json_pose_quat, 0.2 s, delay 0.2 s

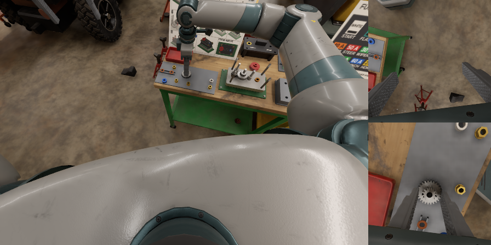R 603 -111 40, 0 0 -100, -97 24 0, 44. L 657 268 294, 0 0 -100, 0 100 0, 128. Head -10 69. Camera 111 -9 555, 35 -6 -93, -17 -98 0
{"right": {"position": [0.603, -0.111, 0.040], "rotation": [0.001, 0.615, -0.789, 0.000], "gripper": 0.044}, "left": {"position": [0.657, 0.268, 0.294], "rotation": [0.001, 0.000, -1.000, 0.000], "gripper": 0.128}, "head": [-0.176, 1.201]}

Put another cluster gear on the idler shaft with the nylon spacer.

{"right": {"position": [0.603, -0.111, 0.026], "rotation": [0.001, 0.615, -0.789, -0.001]}, "left": {"rotation": [0.001, 0.000, -1.000, -0.001]}}
